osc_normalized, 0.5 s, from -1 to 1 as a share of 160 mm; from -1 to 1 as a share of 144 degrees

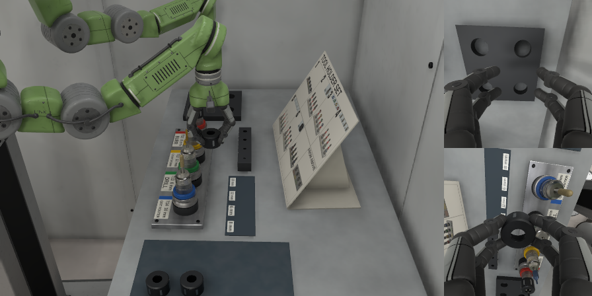R 500 -24 199, 0 0 -100, -100 -8 0, 30, tips 19 -23 146, 18 24 146, -18 23 146, -18 -23 146. L 484 522 119, -1 0 -100, 6 100 0, 51, tips 18 34 147, 18 -34 147, -18 -34 147, -18 34 146. Base. Camera 532 -1003 812, 0 83 -55, 100 -1 -3

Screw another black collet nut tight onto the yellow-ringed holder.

[-0.252, 0.730, 0.158, 0.000, -0.002, 0.307, 0.76, 0.000, 0.000, 0.000, 0.000, 0.000, 0.000, 0.000, 0.000, 0.000, 0.000, 0.000, 0.000, 0.000, 0.000, 0.000, 0.000, 0.000, 0.000, 0.18, 0.000, 0.000, 0.000, 0.000, 0.000, 0.000, 0.000, 0.000, 0.000, 0.000, 0.000, 0.000, 0.000, 0.000, 0.000]
